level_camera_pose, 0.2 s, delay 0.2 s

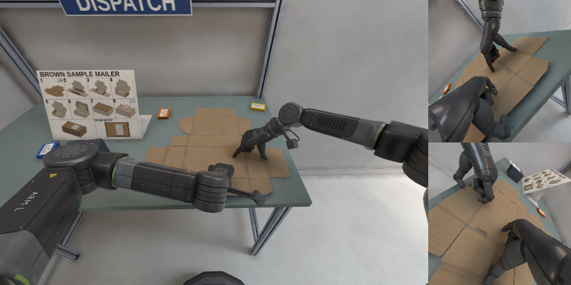R 136 496 426, -2 100 2, -100 -2 8, 75, tips 13 -16 120, 13 104 124, 6 43 75, -10 40 66, -21 38 60. L 37 497 294, 2 100 9, -25 10 -96, 33, tips 17 -13 108, 16 -78 107, 6 -44 74, -10 -40 66, -21 -39 60. Base. Head -1 42. Camera 507, 0 70 71, 100 0 0
R534624357498600502400498508075t500500500i500500500m500500500r500500500l500500500 L509624324502600509475510404033t500500500i500500500m500500500r500500500l500500500 B500500500 E500500

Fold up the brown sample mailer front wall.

R534627355500600500400500507060t501501501i505487504 L509615332502599510476510403017t498495498r499500500
